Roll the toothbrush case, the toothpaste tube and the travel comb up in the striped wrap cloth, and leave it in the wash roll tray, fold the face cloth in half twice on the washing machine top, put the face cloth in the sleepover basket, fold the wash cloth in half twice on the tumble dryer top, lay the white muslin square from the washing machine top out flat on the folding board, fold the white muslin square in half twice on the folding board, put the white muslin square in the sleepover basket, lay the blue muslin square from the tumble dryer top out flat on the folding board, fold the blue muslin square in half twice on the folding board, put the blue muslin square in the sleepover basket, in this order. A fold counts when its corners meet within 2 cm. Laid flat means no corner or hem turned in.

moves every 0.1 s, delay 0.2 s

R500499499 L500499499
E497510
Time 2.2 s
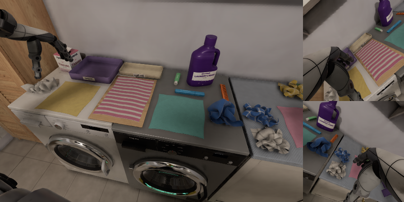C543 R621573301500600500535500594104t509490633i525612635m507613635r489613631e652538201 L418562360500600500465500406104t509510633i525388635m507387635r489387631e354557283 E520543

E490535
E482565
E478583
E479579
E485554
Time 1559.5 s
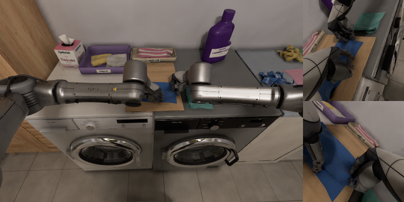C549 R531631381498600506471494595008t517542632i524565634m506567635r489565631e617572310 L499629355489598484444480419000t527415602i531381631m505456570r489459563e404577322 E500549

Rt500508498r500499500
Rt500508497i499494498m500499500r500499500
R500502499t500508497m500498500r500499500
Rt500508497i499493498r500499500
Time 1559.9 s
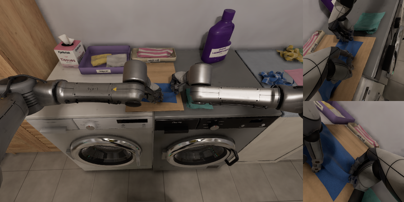C549 R531631381498600507471493595000t518547630i524563634m506563633r489562631e617573309 L499629355489598484444481419000t527415602i531382631m505456570r489459563e403577322 E500549

Rt500508497r500499500 Li500501500
Rt500508497i499492498r500499500
Rt500508497m500498499r500499500
Rt500509497
R500499499500500500500t500509497r500499500
R500498499t500509497m500497500
R499497499t500509497
R499494499t500510496i499491497r500499500
R499492499t500510496m500497499
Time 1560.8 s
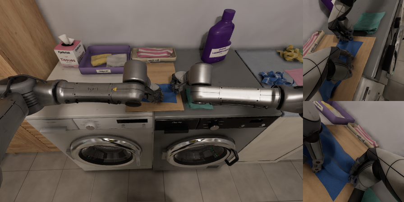C549 R531631381498600507471492595000t518547631i524562634m506562634r489560631e617573309 L499629355489598484444481419000t527415602i531382631m505456570r489459563e403577321 E500549

R500491499t500510496i499490497r500499500
R500491499t500510496r500499500
R500493499t500511496m500497499 Li500500501
Rt500511496r500499500 Li500500501
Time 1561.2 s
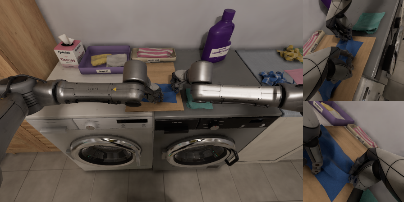C549 R531628381498600507471492595000t518547631i524562635m506561634r489559631e618571309 L499629355489598484444481419000t527415602i531382631m505456570r489459563e403577321 E500549

Rt500511496 Li501500500
Rt500512496r500499500 Li500500499
Rt500512495i499489496
Rt500512495m500496498 L500501499
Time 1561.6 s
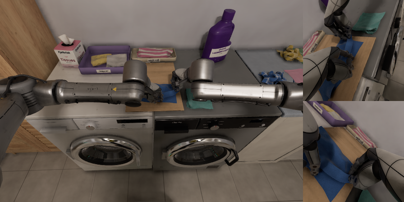C549 R531627381498600507471492595000t518547632i524562635m507561634r489558631e618570309 L499629355489598484444481419000t527415602i531382632m505456570r489459563e403577321 E500549

Rt500512495r500499500
Rt500512495
Rt500512495
R499499499499501500500t500512495
R498499497t500512495
R497499495498502499500t500512495
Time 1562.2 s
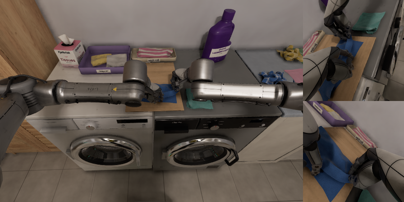C549 R531627381498600507471492595000t518547632i525562635m507560634r489557631e618570309 L499629355489598484444481419000t527415602i531382631m505456570r489459563e404577321 E500549

R496499494498502499500t500512495 Li500499500
R496498494498502499500t500512495
R496499494498502499500t500512495
R496499494497502499500t500512495
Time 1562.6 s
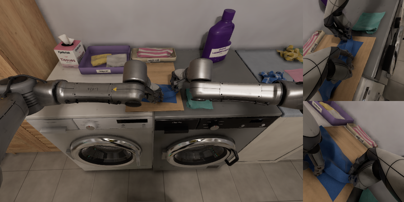C549 R530627379499600505473495596000t518547632i525562635m507560634r489557631e617570310 L499629355489598484444481419000t527415602i531382631m505456570r489459563e404577321 E500549

R496499494497502499500t500512495
R497499495t500512495m499496499
R498499497499501500500t500512495
Rt500512495
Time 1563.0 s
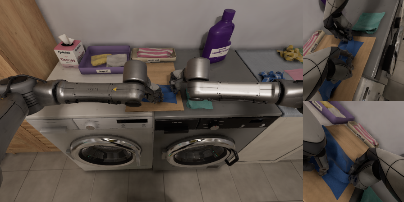C549 R529627377500600501476499597000t518547632i525562635m507560634r489557631e615569312 L500629355489598484444481419000t527415602i531381631m505456570r489459563e404577321 E500549

Rt501512495
Rt501512495
R499500499t501512495
R498501499501501500500t501512495
R498503498t501512495
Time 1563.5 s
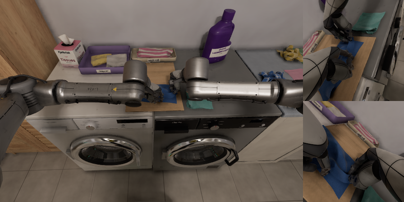C549 R528627376500600500477500597000t518547632i525562635m506560635r489557631e615569312 L500629355489598484444481419000t527415602i531381631m505456570r489459563e404577321 E500549

R497503498501502500500t501512495
R497503498502502500500t501512495
R497503499502502500500t501512495
R497503499501502500500t501512495
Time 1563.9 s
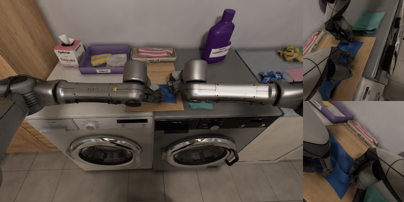C549 R527628376500600502479498598000t518547632i525562635m506560635r489557631e614571312 L499629355489598484444481419000t527415602i531381631m505456570r489459563e403577321 E500549

R498502499t501512495
Rt501512495
Rt501512495
Rt501512495 Li500500501
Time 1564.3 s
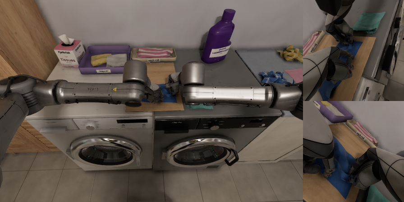C549 R526629376500600503481497598000t518547632i525562635m506560635r489557631e613573312 L500629355489598484444481419000t527415602i531381631m505456570r489459563e404577321 E500549

Rt501512495
Rt501512495
R500501499t501512495 Li500500499
R500502499t501512495 Li500499499
R500502499t501512495 Li500500499
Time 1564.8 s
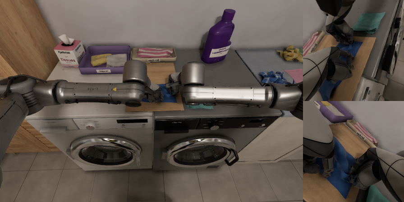C549 R526629376500600503481497598000t518547632i525562635m506560635r489557631e613573312 L500629355489598484444481419000t527415602i531382632m505456570r489459563e404577321 E500549

R500502500t501512495
R500502499t501512495
R499502499t501512495
Rt501512495
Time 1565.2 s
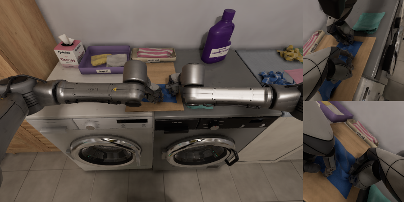C549 R527631376500600503481497598000t518547632i525562635m506560635r489557631e613574312 L500629355489598484444481419000t527415602i531381631m505456570r489459563e404577321 E500549

R500501499t501512495
R500501499t501512495
Rt501512495
Rt501512495 Li500501501
Rt501512495
Rt501512495
Rt501512495
R500501498t500511495
R500501497t500505498i499493498m500500499r500503500
R500501496t499495501i500499499m500503500r500506500
